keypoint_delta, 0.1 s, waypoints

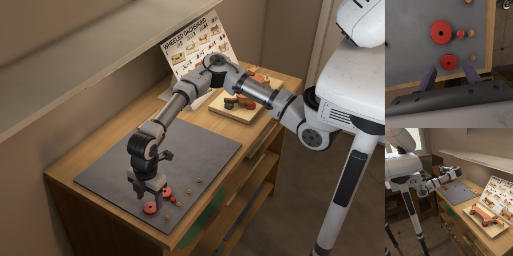R -142 905 745, 0 100 0, 84 0 -55, 62. Base. Camera 956, -1 64 77, 100 1 0

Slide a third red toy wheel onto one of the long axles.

R500510498500500499500500499 B500500500
